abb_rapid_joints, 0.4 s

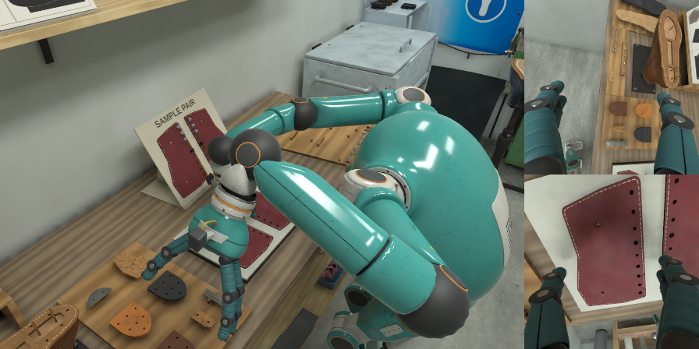R joints 122 -4 -69 51 -90 94 6, 418 238 881, -5 0 -100, -26 -96 1, 126, tips 0 -75 145, 12 74 147, -12 74 147. L joints 117 147 -62 119 -94 104 -5, 244 625 1129, 20 54 -82, 98 -7 19, 126, tips 0 75 145, 12 -74 147, -12 -74 147. Torso joints 392. Base. Camera -18 894 1611, 37 -72 -58, -89 -46 0
T_ROB_R: MoveAbsJ [122.3,-3.7,-69.0,51.4,-90.2,93.8,5.9], vmax, fine, tool0;
T_ROB_R: g_MoveTo 126.1;
T_ROB_R: Set_thumb [0.0,-75.1,145.4];
T_ROB_R: Set_index [11.5,73.8,146.9];
T_ROB_R: Set_middle [-11.5,74.3,146.9];
T_ROB_L: MoveAbsJ [116.9,146.5,-62.1,119.1,-93.8,104.1,-5.4], vmax, fine, tool0;
T_ROB_L: g_MoveTo 126.1;
T_ROB_L: Set_thumb [0.0,75.1,145.4];
T_ROB_L: Set_index [11.5,-74.1,146.5];
T_ROB_L: Set_middle [-11.5,-74.1,146.5];
Set_torso [392.2];
Set_base [0.0,0.0,0.0];

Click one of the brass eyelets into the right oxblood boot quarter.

T_ROB_R: MoveAbsJ [123.3,-3.5,-68.3,51.2,-89.6,94.7,5.9], vmax, fine, tool0;
T_ROB_R: Set_thumb [0.0,-75.1,146.0];
T_ROB_R: Set_index [11.5,72.9,146.8];
T_ROB_R: Set_middle [-11.5,74.2,147.0];
Set_base [-0.2,0.1,0.0];
